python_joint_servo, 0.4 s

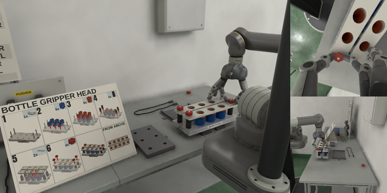R joints 110 74 111 131 -104 116 -32, 340 -228 130, 0 0 -100, 95 31 0, 24, tips 0 -25 175, 30 96 176, 0 23 178, -30 95 176. Torso joints 734. Base. Camera -268 625 524, 80 -48 -36, -53 -85 -4
arm.servo_j([1.915, 1.296, 1.931, 2.282, -1.807, 2.026, -0.560])
arm.gripper.move(0.024)
arm.move_thumb(0.000, -0.025, 0.175)
arm.move_index(0.030, 0.096, 0.176)
arm.move_middle(0.000, 0.023, 0.178)
arm.move_ring(-0.030, 0.095, 0.176)
torso.move(0.734)
base.move(0.000, 0.000, 0.000)

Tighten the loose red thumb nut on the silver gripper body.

arm.servo_j([1.892, 1.347, 1.956, 2.276, -1.871, 2.107, 0.141])
arm.gripper.move(0.010)
arm.move_thumb(0.000, -0.006, 0.168)
arm.move_middle(0.000, -0.009, 0.164)
torso.move(0.732)
